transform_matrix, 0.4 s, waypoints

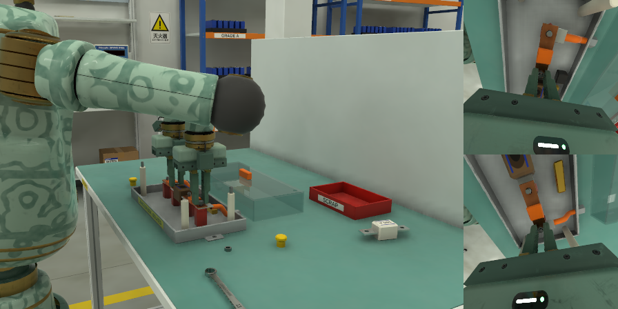R 406 -117 69, 0 1 -100, 100 -6 0, 12. L 407 36 68, 0 -1 -100, 100 -5 0, 12. Base. Camera 23 -1006 392, 45 86 -22, 89 -46 0
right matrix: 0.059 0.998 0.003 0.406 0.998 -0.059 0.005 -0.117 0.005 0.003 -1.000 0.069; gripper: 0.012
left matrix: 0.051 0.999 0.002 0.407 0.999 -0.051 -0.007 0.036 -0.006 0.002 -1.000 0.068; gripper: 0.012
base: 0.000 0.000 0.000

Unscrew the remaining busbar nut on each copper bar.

right matrix: 0.009 1.000 -0.001 0.406 1.000 -0.009 -0.002 -0.120 -0.003 -0.001 -1.000 0.068; gripper: 0.000
left matrix: 0.022 1.000 0.004 0.408 1.000 -0.022 -0.004 0.036 -0.004 0.004 -1.000 0.068; gripper: 0.000
